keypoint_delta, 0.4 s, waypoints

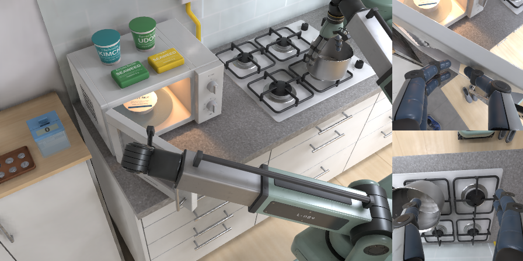R 478 893 1184, 0 100 0, -85 0 -53, 126, tips 0 -75 146, 12 74 147, -12 74 147. L -117 884 686, 9 79 61, 99 0 -15, 22, tips 0 20 145, 12 -19 147, -12 -19 147. Camera 2041, 0 74 67, 100 1 0

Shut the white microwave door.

R501500500 L563499585482499508472499495t500501501i500500500m500500500
